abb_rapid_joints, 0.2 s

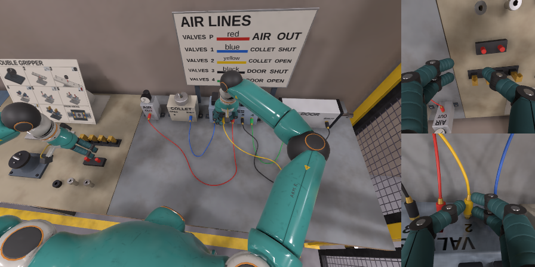R joints 97 51 -69 77 -88 86 130, 587 -154 60, 5 9 -99, -13 99 8, 7, tips 0 -12 145, 12 12 146, -12 12 147. L joints 85 105 -49 132 -70 88 132, 348 321 164, 10 -1 -99, 16 99 1, 40, tips 0 29 145, 12 -28 147, -12 -28 146. Torso joints 449. Base. Camera 106 -171 732, 51 14 -85, 13 -99 -8
T_ROB_R: MoveAbsJ [96.8,50.9,-69.2,77.3,-88.4,85.9,130.1], vmax, fine, tool0;
T_ROB_R: g_MoveTo 6.6;
T_ROB_R: Set_thumb [0.0,-12.0,144.9];
T_ROB_R: Set_index [11.5,11.6,146.2];
T_ROB_R: Set_middle [-11.5,11.6,146.6];
T_ROB_L: MoveAbsJ [85.3,105.4,-49.3,132.0,-70.1,88.5,132.4], vmax, fine, tool0;
T_ROB_L: g_MoveTo 39.8;
T_ROB_L: Set_thumb [0.0,29.0,145.2];
T_ROB_L: Set_index [11.5,-27.9,146.6];
T_ROB_L: Set_middle [-11.5,-27.9,146.5];
Set_torso [449.3];
Set_base [0.0,0.0,0.0];

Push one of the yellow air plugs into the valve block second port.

T_ROB_R: MoveAbsJ [96.8,51.0,-69.2,77.5,-88.5,85.8,130.3], vmax, fine, tool0;
T_ROB_R: g_MoveTo 0.0;
T_ROB_R: Set_thumb [0.0,3.0,137.9];
T_ROB_R: Set_index [11.5,0.1,141.7];
T_ROB_R: Set_middle [-11.5,-0.9,141.1];
T_ROB_L: MoveAbsJ [85.3,105.4,-49.3,131.9,-70.2,88.5,132.4], vmax, fine, tool0;
T_ROB_L: g_MoveTo 39.7;
T_ROB_L: Set_thumb [0.0,29.1,145.2];
T_ROB_L: Set_index [11.5,-28.4,146.5];
T_ROB_L: Set_middle [-11.5,-27.6,146.4];
